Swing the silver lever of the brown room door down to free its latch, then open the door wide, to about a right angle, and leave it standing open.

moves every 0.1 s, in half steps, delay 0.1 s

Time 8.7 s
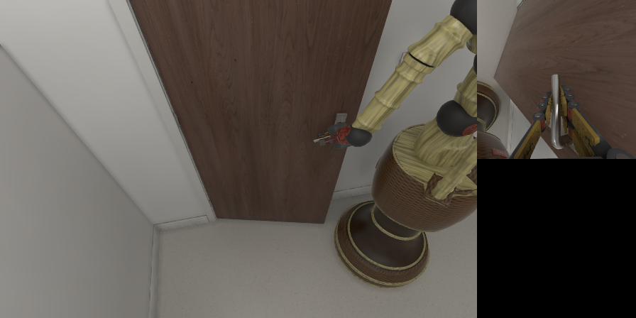C552 R565733445482574564475433570014e632591414

R471488389495514520500
R467488392497514521500
R463486391498516522500
R457486393498516522500
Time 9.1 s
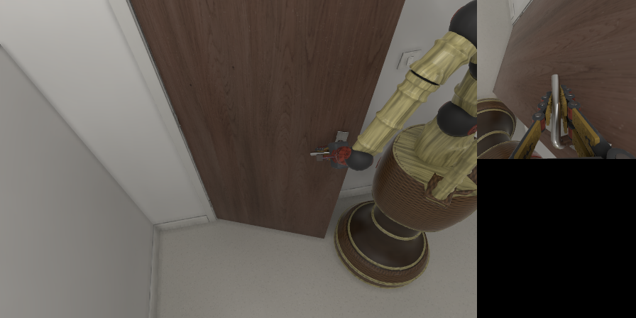C552 R558731423481572567495431572014e627594403

R453486392498514522500
R449486395500514523500
R445484397500514523500
R443484400503514523500
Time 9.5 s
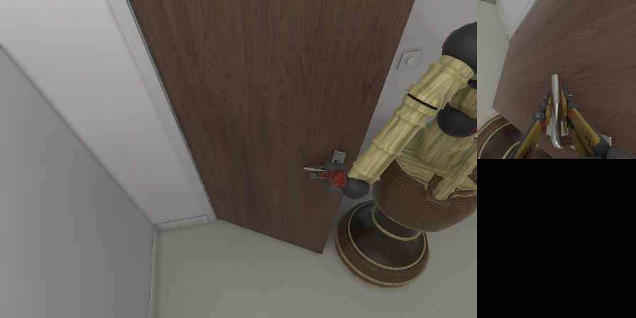C552 R549729401480567571517431570014e620600390

R442484407503514523500
R444484415502512520500
R450486428503508518500
R458486442502506515500
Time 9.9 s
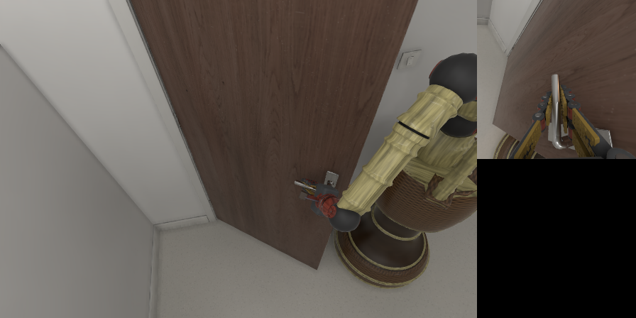C552 R537727382481562576536432564014e612610378

R469488458500502512500
R479488473501502510500
R491488488
R498488496
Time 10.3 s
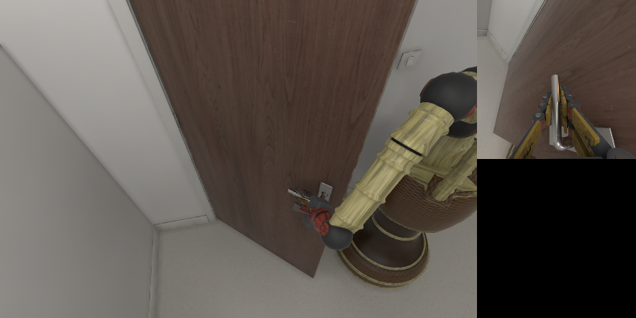C552 R530727374480559578543434561014e608616371

hold
hold
R503488499499498502524
hold
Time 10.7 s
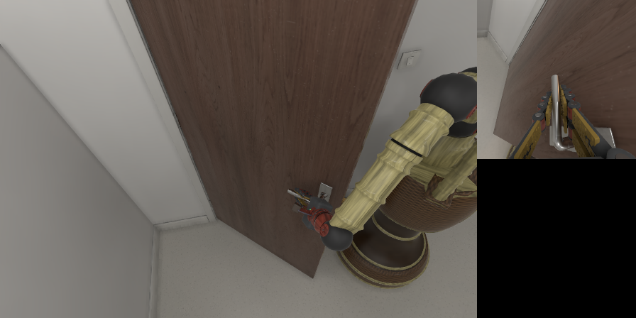C552 R530727374480559578543434562014e608617371

hold
hold
hold
R502500501
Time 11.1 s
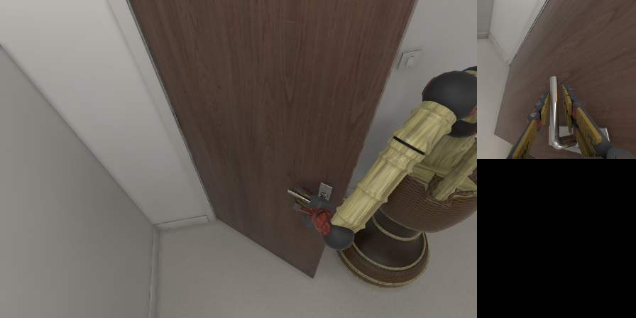C552 R530725374479559578543434562030e608616371

hold
hold
R504494498
R503482488495500504500
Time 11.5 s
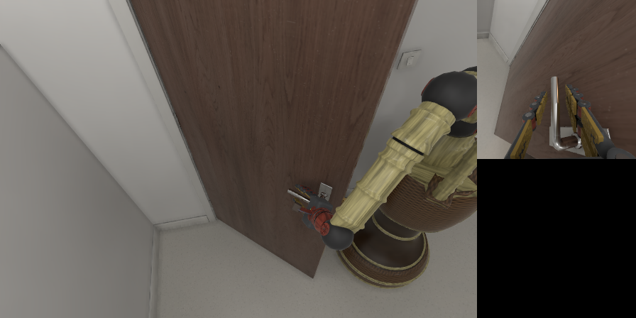C552 R530726374479559578543434562038e608616371

R502466473491498507500
R508450456483494509500
R515444444475490506489
R525452443470484503500
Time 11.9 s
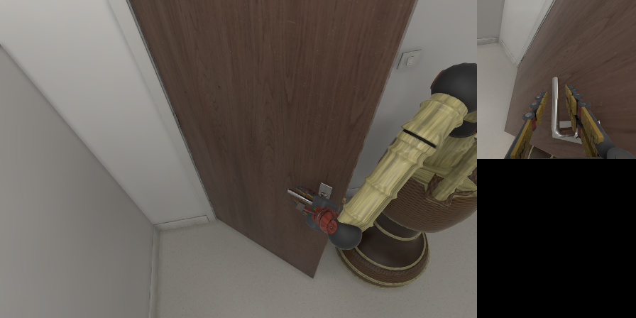C552 R530719367474565572544442569038e612612372

R533468450468480499478
R540482457469476498500
R543490460469476498500
R548498463470474496500
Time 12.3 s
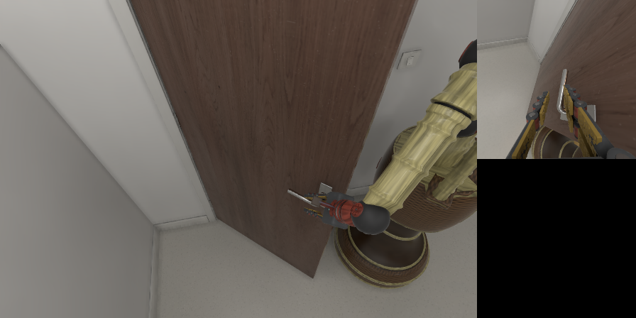C552 R537713356465578551532458585026e624600379

R550504467468474495500
R554508472470474496500
R557512476470474496500
R561514481470474496500
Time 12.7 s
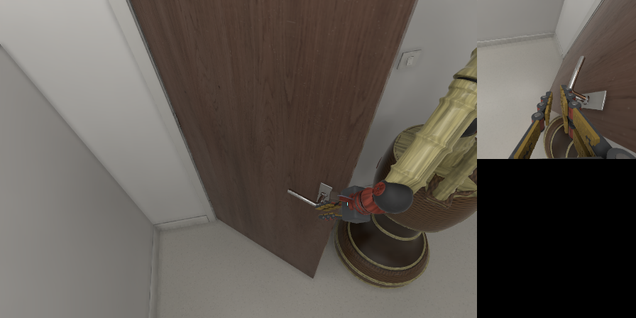C552 R547715350459587527514477596016e636592389

R567516486470474496500
R572516497471472499500
R575516508472472500500
R585512526473474502500
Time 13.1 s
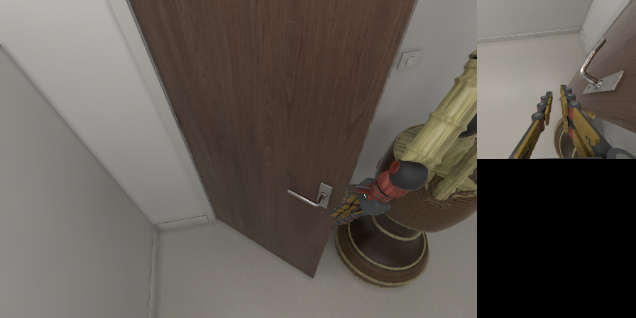C552 R561718347458591500494497600016e647587400

R593504544476476504500
R591494566484482507500
R578484580495490509500
R555474591504498509500
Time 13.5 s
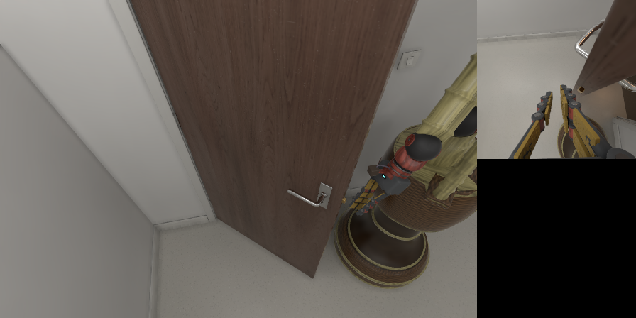C552 R578719358455587481479511597016e664584416

R532468598509502512500
R495458597511504516500
R465452593515506518500
R441446586514508520500
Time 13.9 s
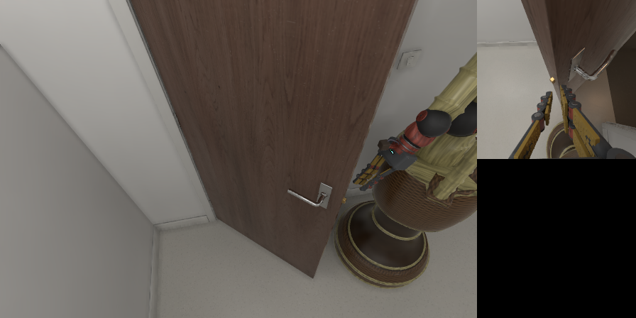C552 R581712377446583485479504598016e683585429

R430442577512508519500
R427440563510506518500
R427442547509504517500
R437452527506502513500
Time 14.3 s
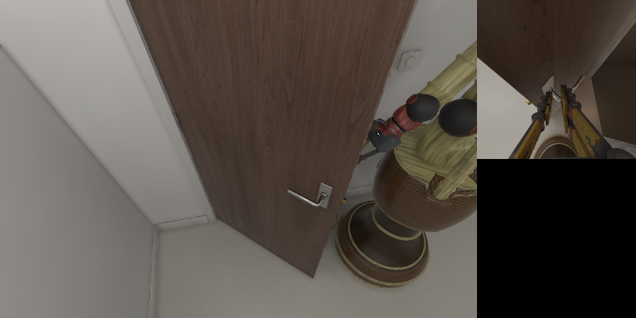C552 R567701391436576492482495598016e689585429

R454464514505500510500
R475478506
hold
hold
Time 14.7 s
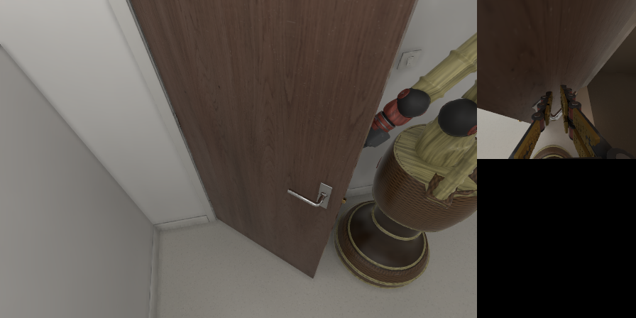C552 R559696393432573493482492598016e687585427

hold
hold
hold
R493496489500498500500
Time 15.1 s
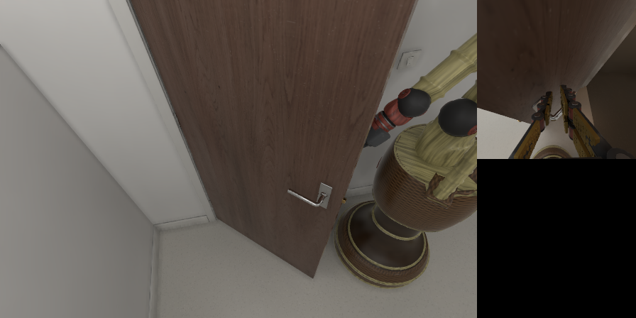C552 R559696394432573494482492598016e687585427

R485496479
R478496470500496500500
R478496466500496500500
R471494455500494500500
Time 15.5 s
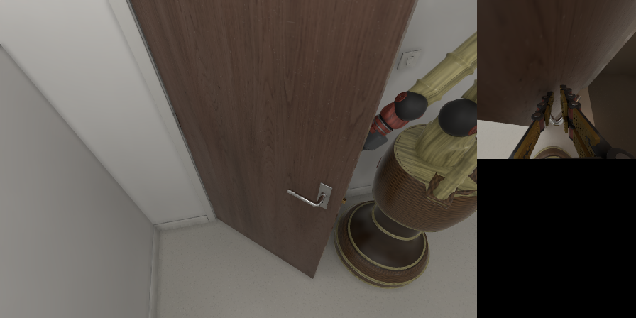C552 R555696389432573493480492598016e683585426

R462494442501494498500
R453494427499494497500
R445494418498494499500
R438494413497494501500
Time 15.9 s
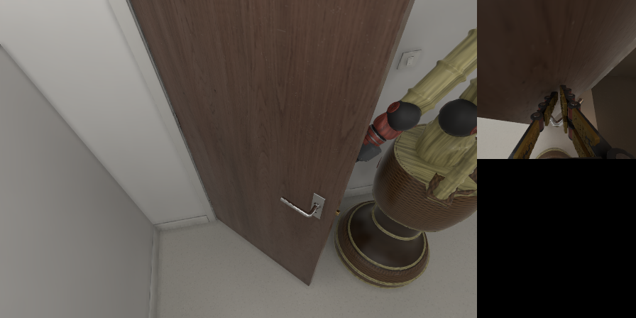C552 R547696376434574491477491597015e671584421

R433494413496494502500
R431494417496494502500
R427494419496494502500e421518453
R424494421498494503500e421522450
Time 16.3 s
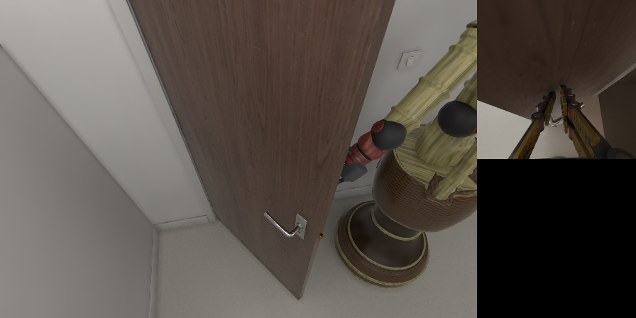C552 R532695358434574487473493596015e655585412

R421496422497494505500e422526448
R417494424496494507500e422528448
R415494428498496508500e423532449
R413494431498496508500e423536449
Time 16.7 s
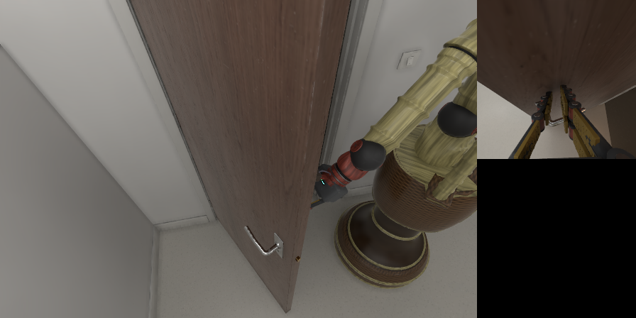C552 R515696342433572484470493595016e640589402

R411494435498496508500e423540449
R411494439497498510500e424544452
R410494444497498510500e426548453
R412494449498498511500e430550458
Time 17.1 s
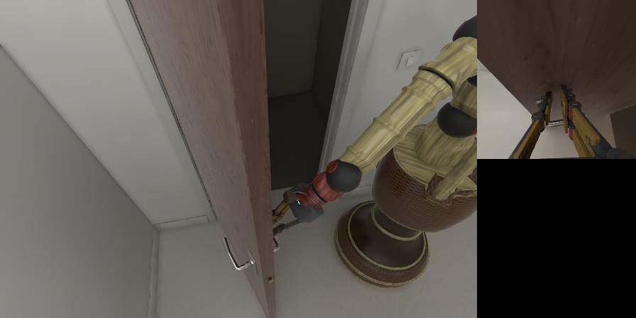C552 R496696328430569482469493595016e625596392

R413494455497498512500e432554461
R419494460497498512500e437554465
R422494467496498511500e440554468
R428492473497498510500e442552472
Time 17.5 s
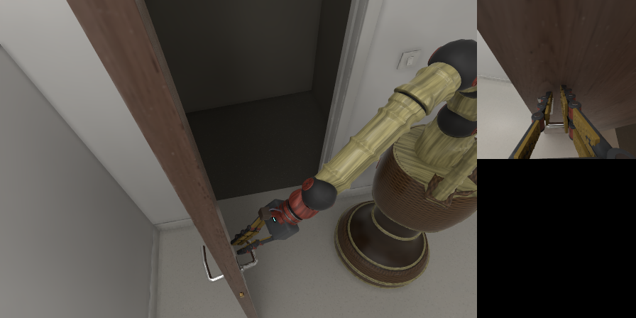C552 R478696318426564480468492594016e612606384

R433494476498498511500
R438494479498498511500
R445496483497500510500
R450494486497500510500
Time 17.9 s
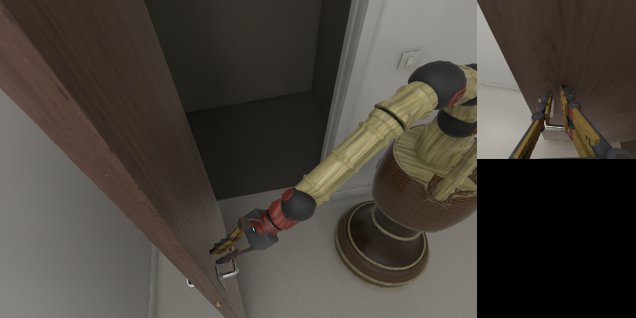C552 R464696312423560479467492594016e603614379

R456494488498500508500
R462494489499500506500
R467494492499500506500
R475494494499498506500
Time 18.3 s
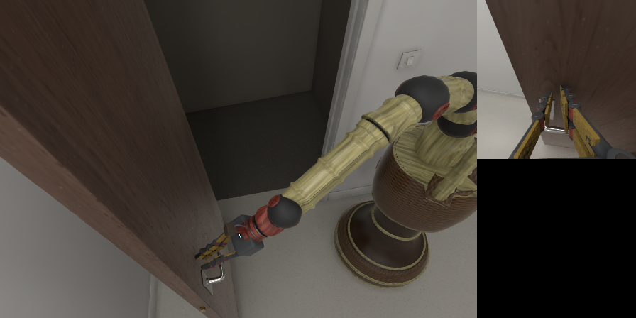C552 R454696309420556478468492594016e596621377

R481494496499498506500
R491494499
hold
hold
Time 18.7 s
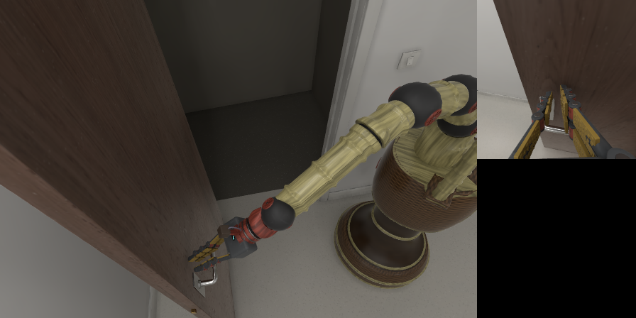C552 R450696308419554477467491594016e594625376

hold
hold
R504496500
R507494500
hold
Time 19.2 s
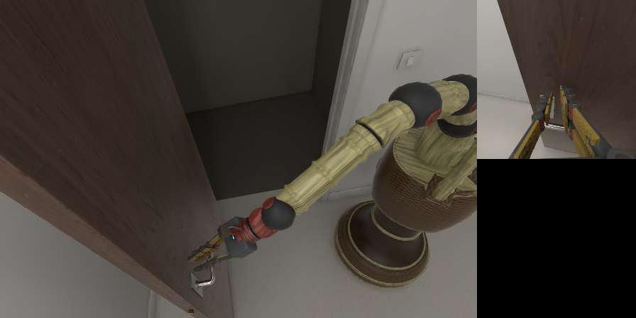C552 R450696308419554477467491594016e593625376

hold
hold
hold
R523494509500500500540
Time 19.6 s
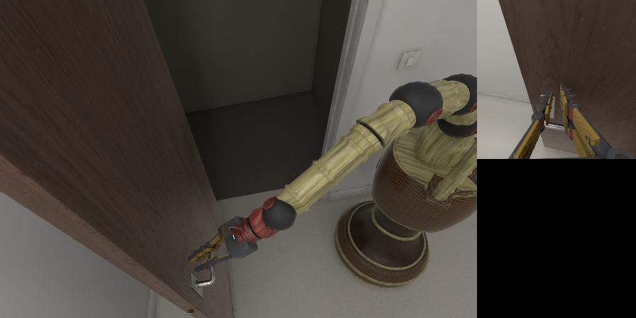C552 R451695308419554477467491594016e594625376

R542490519500500500540
R568484527500502500540
R584480534500502500540
R597480537500500500540
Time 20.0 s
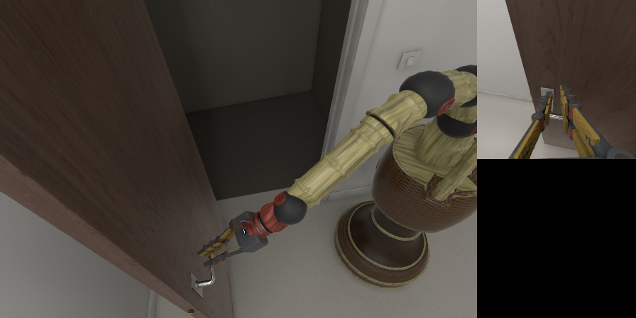C552 R460694312419554477468491594018e600620379

R602482540500500500540
R597486540501500498540
R588486537501500498540
R568490527501500498540
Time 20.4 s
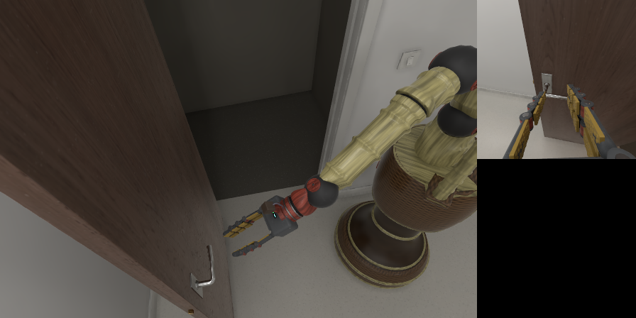C552 R479690320419553477468491594050e616611387

R550492518501500498540
R527496509501500498540
R510498503501500498540
R503500499500500500540
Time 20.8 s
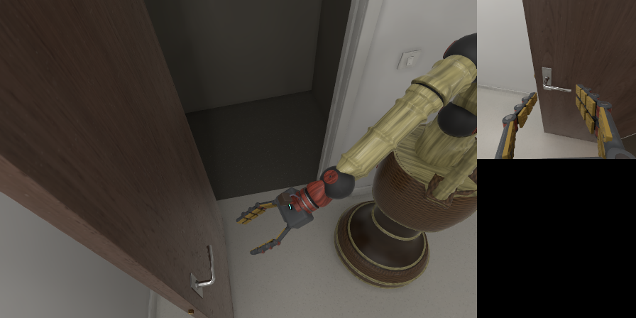C552 R487689324419554477467491594086e624608392

R503498499500500500540
R506494501500500500533
hold
hold
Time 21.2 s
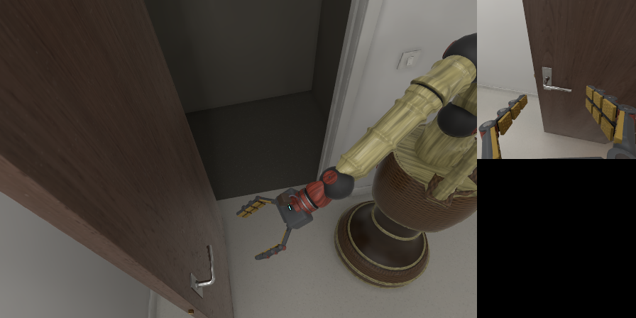C552 R487689324419554477468491594121e624608392

hold
hold
hold
hold
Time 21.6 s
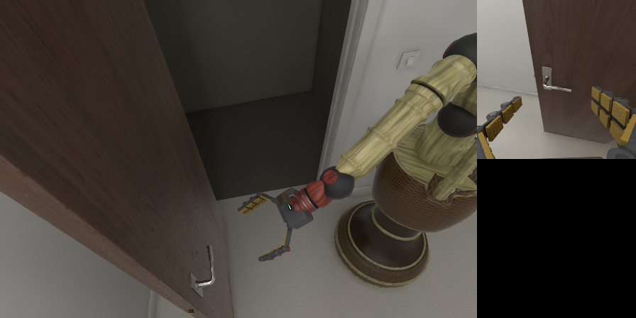C552 R487689324419554477467491594132e624607392

hold
hold
hold
hold
